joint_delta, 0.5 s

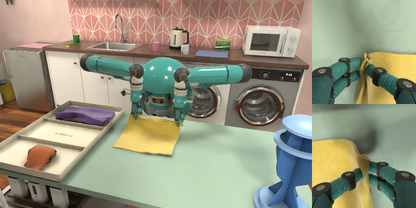R joints 142 51 -84 105 -71 87 83, 467 -22 873, 5 0 -100, -100 0 -5, 1, tips 0 -9 143, 12 9 145, -12 9 145. L joints 140 81 -87 118 -71 88 66, 468 195 874, 5 -1 -100, 100 -1 5, 3, tips 0 9 143, 12 -11 146, -12 -10 145. Torso joints 279. Base. Camera 1433 367 1408, -88 -26 -41, -29 96 1

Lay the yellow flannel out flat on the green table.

R484504506557521484547499t500519490i500485493m500484492 L485518503560524497535497t500480489i500518491m500517492 B500500500
